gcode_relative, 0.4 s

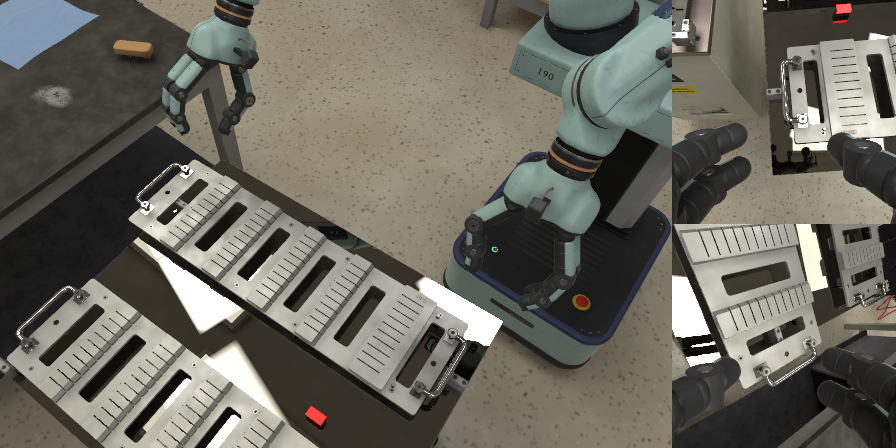R 726 -569 169, 58 0 -81, 77 -30 56, 65, tips 0 -48 177, 15 40 178, -15 40 178. L 671 -10 175, 45 2 -89, 5 -100 0, 64, tips 0 47 177, 15 -39 178, -15 -39 178. Camera 1104 43 852, -43 -36 -83, -63 78 -1

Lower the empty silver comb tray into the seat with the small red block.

T1 G91 G1 X47.5 Y-30.1 Z-31.0 A22.3 B-5.8 C-23.8 S46.3
T1 M100 (thumb) 0.0 3.0 0.0
T1 M100 (index) 0.0 -0.4 0.1
T1 M100 (middle) 0.0 -0.4 0.1
T2 G91 G1 X36.9 Y-0.5 Z-38.8 A-0.4 B-7.4 C0.4 S46.2
T2 M100 (thumb) 0.0 -3.1 -0.1
T2 M100 (index) 0.0 0.7 -0.1
T2 M100 (middle) 0.0 0.7 -0.1
